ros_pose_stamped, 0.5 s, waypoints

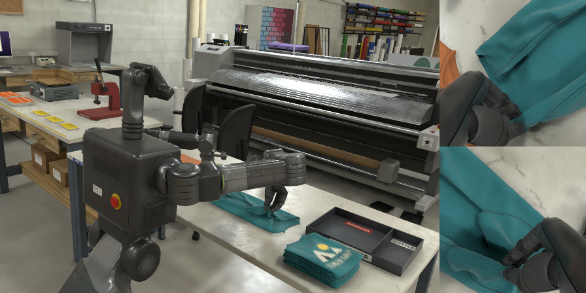R 547 -156 67, -42 0 -91, 91 1 -42, 0, tips 13 40 124, 21 52 126, 5 53 127, -13 47 122, -27 49 109. L 523 151 43, -42 0 -91, -91 -1 42, 0, tips 15 -37 126, 21 -51 126, 4 -50 126, -13 -47 121, -28 -49 109. Base. Camera -656 -939 778, 71 63 -31, 67 -74 6
right_pose: {position: {x: 0.5467, y: -0.1559, z: 0.0665}, orientation: {x: -0.687, y: -0.693, z: 0.151, w: 0.154}}
right_gripper: {position: 0.0000}
right_thumb: {thumb_x: 0.0126, thumb_y: 0.0401, thumb_z: 0.1244}
right_index: {index_x: 0.0207, index_y: 0.0518, index_z: 0.1261}
right_middle: {middle_x: 0.0049, middle_y: 0.0535, middle_z: 0.1265}
right_ring: {ring_x: -0.0129, ring_y: 0.0468, ring_z: 0.1216}
right_little: {little_x: -0.0275, little_y: 0.0487, little_z: 0.1094}
left_pose: {position: {x: 0.5226, y: 0.1507, z: 0.0432}, orientation: {x: 0.694, y: -0.688, z: -0.150, w: 0.151}}
left_gripper: {position: 0.0000}
left_thumb: {thumb_x: 0.0146, thumb_y: -0.0367, thumb_z: 0.1255}
left_index: {index_x: 0.0205, index_y: -0.0512, index_z: 0.1259}
left_middle: {middle_x: 0.0035, middle_y: -0.0502, middle_z: 0.1260}
left_ring: {ring_x: -0.0128, ring_y: -0.0470, ring_z: 0.1215}
left_little: {little_x: -0.0279, little_y: -0.0485, little_z: 0.1088}
base: {forward: 0.0000, left: 0.0000, turn_left: 0.000}

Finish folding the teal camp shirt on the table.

right_pose: {position: {x: 0.5850, y: -0.1568, z: 0.0442}, orientation: {x: -0.676, y: -0.681, z: 0.201, w: 0.198}}
right_thumb: {thumb_x: 0.0181, thumb_y: 0.0689, thumb_z: 0.1113}
right_index: {index_x: 0.0196, index_y: 0.0331, index_z: 0.1179}
right_middle: {middle_x: 0.0051, middle_y: 0.0430, middle_z: 0.1214}
right_ring: {ring_x: -0.0129, ring_y: 0.0475, ring_z: 0.1214}
right_little: {little_x: -0.0270, little_y: 0.0493, little_z: 0.1093}
left_pose: {position: {x: 0.5370, y: 0.1501, z: 0.0342}, orientation: {x: 0.681, y: -0.675, z: -0.199, w: 0.201}}
left_thumb: {thumb_x: 0.0190, thumb_y: -0.0702, thumb_z: 0.1105}
left_index: {index_x: 0.0192, index_y: -0.0312, index_z: 0.1166}
left_middle: {middle_x: 0.0047, middle_y: -0.0403, middle_z: 0.1208}
left_ring: {ring_x: -0.0128, ring_y: -0.0469, ring_z: 0.1215}
left_little: {little_x: -0.0278, little_y: -0.0484, little_z: 0.1087}
base: {forward: -0.0001, left: 0.0000, turn_left: 0.000}
